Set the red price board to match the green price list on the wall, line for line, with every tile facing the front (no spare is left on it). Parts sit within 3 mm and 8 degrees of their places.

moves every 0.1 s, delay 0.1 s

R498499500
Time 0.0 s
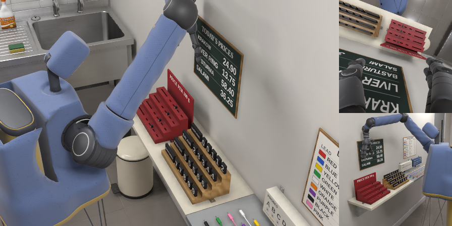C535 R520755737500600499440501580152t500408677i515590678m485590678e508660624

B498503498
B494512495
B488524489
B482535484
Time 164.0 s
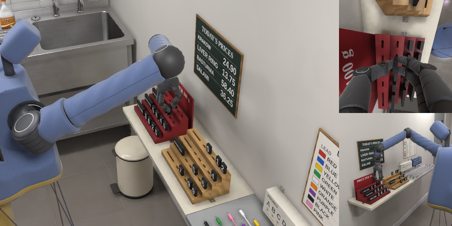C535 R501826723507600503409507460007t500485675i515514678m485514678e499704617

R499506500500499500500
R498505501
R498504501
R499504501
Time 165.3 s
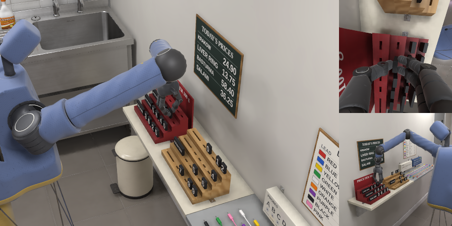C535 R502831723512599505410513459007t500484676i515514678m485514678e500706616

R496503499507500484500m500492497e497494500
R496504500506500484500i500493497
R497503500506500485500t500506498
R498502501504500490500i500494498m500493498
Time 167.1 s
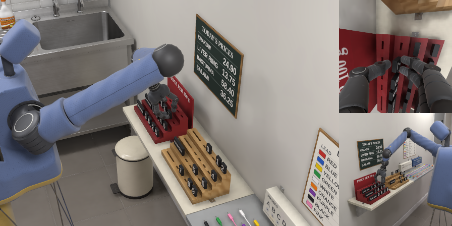C535 R501831723539591516418542462025t500474677i515522678m485522678e497701617

R498464494e493481483
R502465480t500503500e495481469
R507473465e499488456
R512486454e504497447
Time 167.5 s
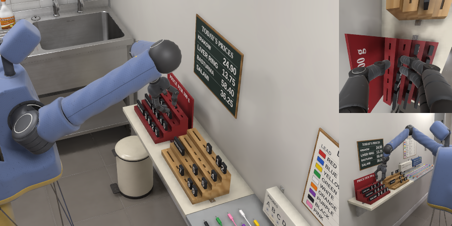C535 R501819717539591517418542462023t500476677i515522678m485522678e495693605

R514495451e505503445
R514501450500501501500e505507445
R513501451e503509445
R513501450e501511444
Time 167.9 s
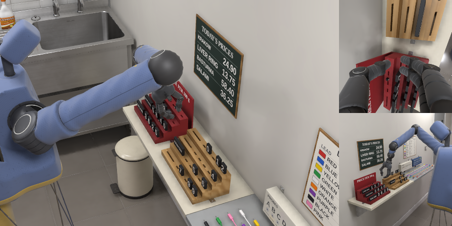C535 R508817696538591517417542463023t500476677i515522678m485522678e496695582

R513502450e499513444
R513502450e497514443
R514502450500501500500e495516443
R514502450e492518442
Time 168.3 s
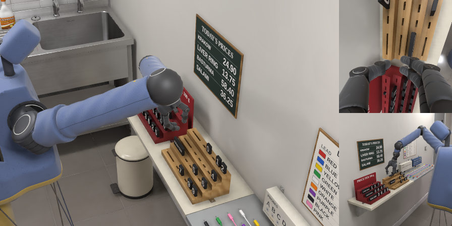C535 R514818674538591517417542463023t500476677i515522678m485522678e494700557

R514502450e490520443
R513501450e487522443
R513501450e485523443
R513503451e483526445
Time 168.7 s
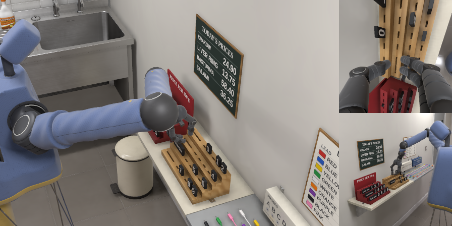C535 R521819653538591517417542464023t500476677i515522678m485522678e489708533

R513505452e483531447
R513512456e487544450
R512517462499501499500e490544458
R508520476e494530474
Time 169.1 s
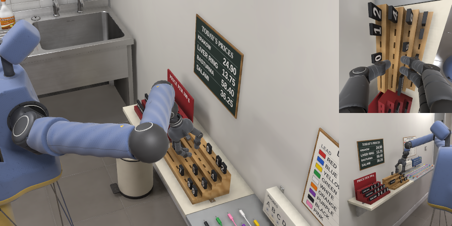C535 R527823633538591517417542464023t500476677i515522678m485522678e483723512

R503518490
R500510499
hold
hold
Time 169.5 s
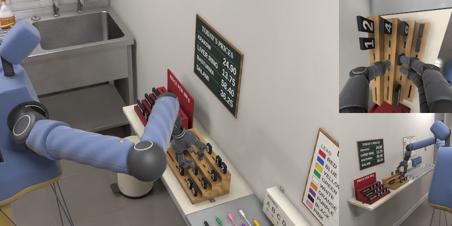C535 R529830629539591516417542464023t500476677i515522678m485522678e483727511

hold
R499504500500501500500
R499510500
R499515500e503517496
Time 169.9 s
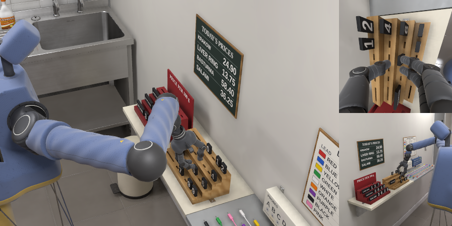C535 R529831628539591516416542465023t500476677i515522678m485522678e484728511

R499516500e503523494
R499515500e503520496
R498511500e501512496
R498505501
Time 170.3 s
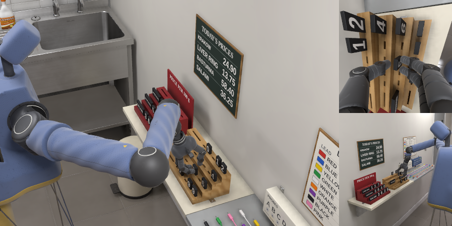C535 R529838628539591516416542464023t500476677i515522678m485522678e485734511

hold
hold
hold
R499499500t500506500i500495500m500496501
hold
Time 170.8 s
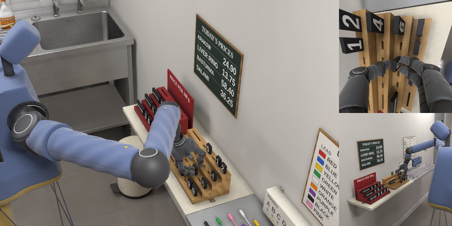C535 R529839628539591516416542465022t500477677i515522678m485522678e485734511

Rt500506500i500495500m500495500
Rt500506500i500495500m500494500
Rt500501500i500499500m500494500
R498499500500500501500t500505498i500497499m500497499
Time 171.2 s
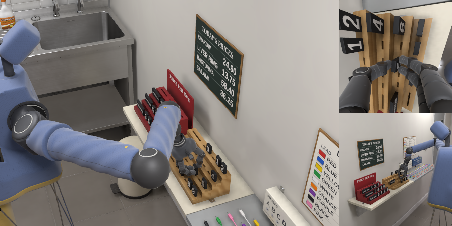C535 R529839628539591516416542465013t500481678i515517679m485517679e485734511

Rt500510495i500493497m500494497
R499499501t500516493i500489495m500491495
R499496501t500516493i500489495m500489495
R499490501i500489496
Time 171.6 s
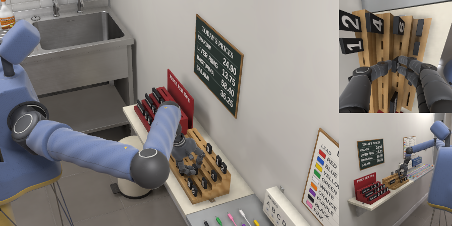C535 R529839628538591516416541465010t500484676i515516678m485516678e485734510

R499482501t500513495
R498474501i500488496
R496466504e495488498
R493459512e498480506
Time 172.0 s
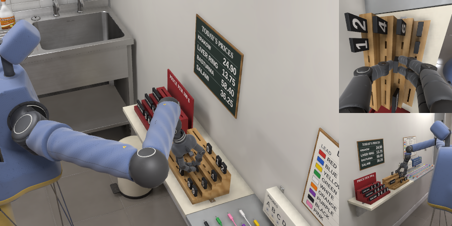C535 R529832628538591516416541465007t500486675i515516678m485516678e484731510

R491460525e505474520
R488469539499500502500e514471536
R487481548498500505500e520471549
R487488552497500506500e521473555
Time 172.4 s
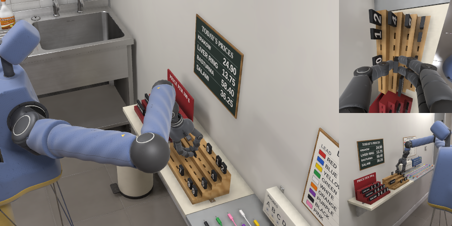C535 R525817640536592515415540464007t500486675i515516678m485516678e489717525

R486493553497500506500e520479557
R486493553497500506500e518482557
R486494553498500507500e515484557
R486494553498500508500
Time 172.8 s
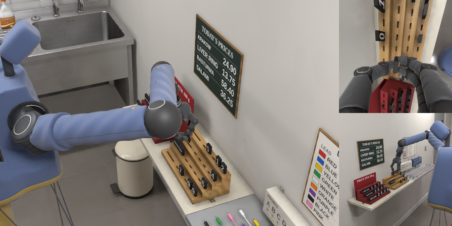C535 R519815662528595511412530463007t500486675i515516678m485516678e496708551

R485494553497500508500e507481559
R486494553497500507500e501476560
R486493553498499507500e500482558
R486493553498499507500
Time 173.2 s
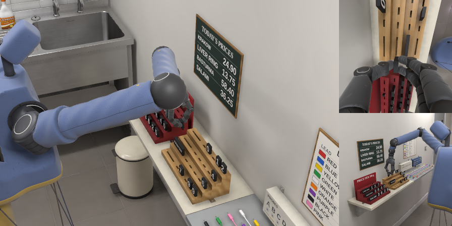C535 R513813684517598506409518462007t500486675i515516678m485516678e498699577

R487497552498500506500
R487503552498500505500t500510496i500488495m500489496
R488512544499500503500e503509547
R491522532500500502500e505514534
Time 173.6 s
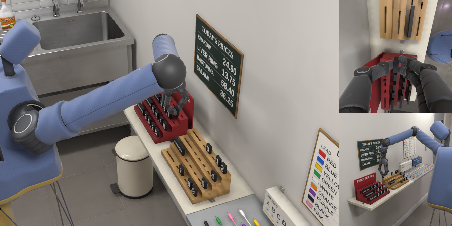C535 R508814706508600503408509461007t500486675i515516678m485516678e499699600

R494525517e507517519
R497522506
R499513501
hold
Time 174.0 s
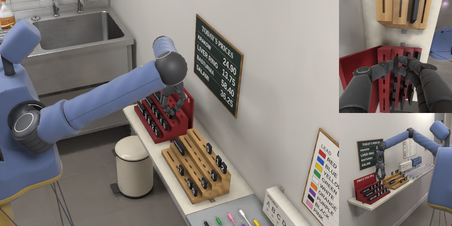C535 R506824713507600503408508462007t500486675i515516678m485516678e501705606

R498500500
hold
hold
R499503500499500500500
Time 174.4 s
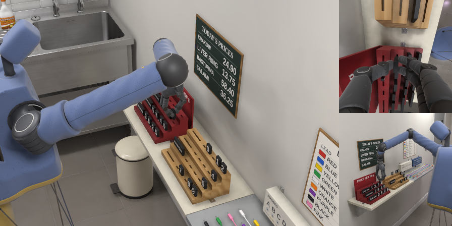C535 R506825713507600503408508461007t500486675i515516678m485516678e501705606

R499507500
R499508500499500499500
R499506500
R499504500
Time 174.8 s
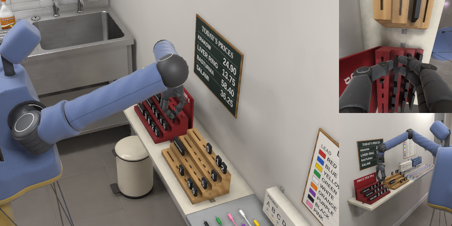C535 R506828713508600502408508461007t500486675i515516678m485516678e501706607

R498504500
R498505501
R499505501
hold
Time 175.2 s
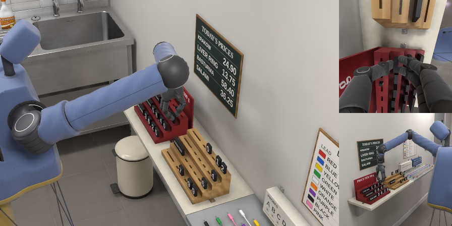C535 R506830713508600502408508461007t500486675i515516678m485516678e502708608

hold
hold
R497501500502500494500t500508497i500489495m500490496
R497503500505500488500t500506498i500490496m500491497
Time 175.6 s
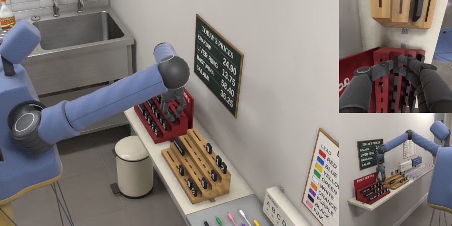C535 R507831713508600502408509461007t500486676i515515678m485516678e502708607

R496503499506500485500t500506498i500491496m500492497e499496495
R496503499506500484500t500505498e498495498
R497504499506500484500i500492497m500493497e499497500
R497504500506500486500m500494498e499499503
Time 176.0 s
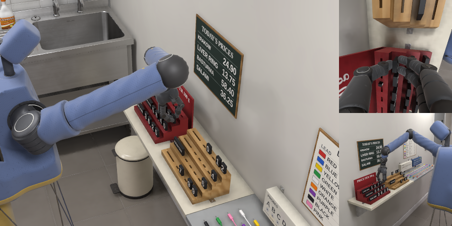C535 R505832712529595510412531463008t500484676i515515677m485515677e501706606

R499502500504500491500t500506498i500493498
R500500501
Ri500494498m500495499
hold
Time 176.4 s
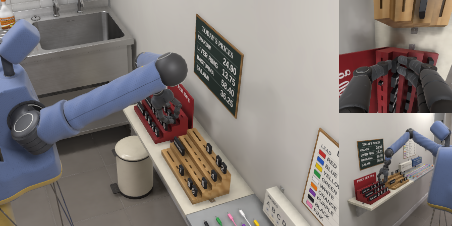C535 R505833712538591515416541464009t500484677i515515677m485515677e501705607

Rt500505498i500495499m500496499
Rt500502500i500498500m500498500
Rt500499500i500501500m500501500
Rt500497500i500502500m500502500
Rt500496500i500503500m500503500
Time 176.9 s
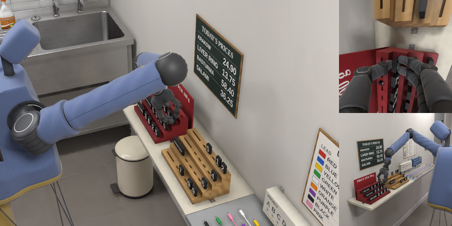C535 R505833712538591515416541464011t500484677i515517677m485518677e501705607

Rt500494501i500503500m500503500
Rt500493501m500503500
Rt500492501i500502499
Rt500491502i500501500m500501500
Rt500490503i500499500m500499500
R500498501t500489503
